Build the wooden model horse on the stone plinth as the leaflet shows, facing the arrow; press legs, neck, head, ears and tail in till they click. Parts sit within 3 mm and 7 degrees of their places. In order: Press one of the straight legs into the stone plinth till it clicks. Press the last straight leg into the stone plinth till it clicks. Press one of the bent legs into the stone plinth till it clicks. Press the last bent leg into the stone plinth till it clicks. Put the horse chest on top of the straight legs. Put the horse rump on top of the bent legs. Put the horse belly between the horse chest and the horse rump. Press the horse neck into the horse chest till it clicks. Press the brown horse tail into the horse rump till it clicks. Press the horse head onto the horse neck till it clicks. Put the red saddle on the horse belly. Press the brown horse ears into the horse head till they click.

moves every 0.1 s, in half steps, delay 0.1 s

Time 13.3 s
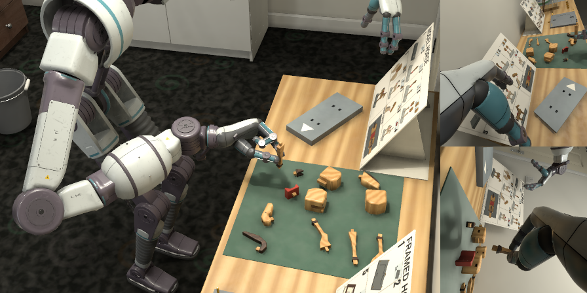C542 R520794572575527440566470569000t522547653i525569654m509556579e371789516 L598764662478598500471493595119t521514652i530370654m506370654e532745763

R557506613488504499500e602600586
R557510615489502502500e600588594
R559512613489502502500t502513495i502487495e597578599
R559514613491504502500t502515495i502485495e592566602
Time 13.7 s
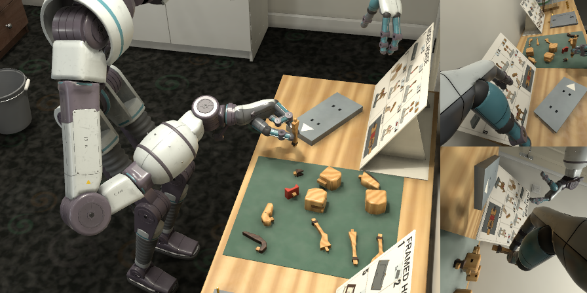C542 R532795596573522435568477569000t521547653i525569654m509556579e393809537 L598764662478598500471493595119t521514652i530370654m506370654e532745763

R558518611492504500500e586556603
R556516608494502501500t503515495i503485494e580544601
R550520599495500503500e557542606
R546516588496500501500e546532598
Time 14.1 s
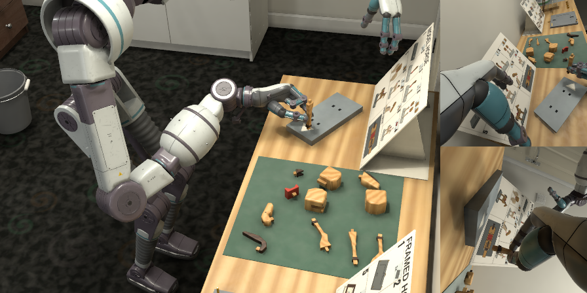C542 R544799619571518432570481568000t521547653i525569654m509556579e409819560 L599764662478598500471493595119t521514652i530370654m506370654e532745763

R539518574e539520574
R532514560498498500500e536510553
R519510537e522504531
R507504514i502486495
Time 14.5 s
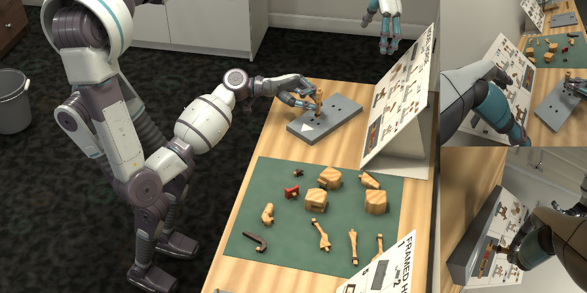C542 R551802632571517431571483569000t522547653i525569654m509556579e416823573 L599764662478598500471494595119t521514652i530370654m506370654e532745763

Rt502513496i501487496
Rt502508498i500493498
Rt501505498i500494498
Rt502506498
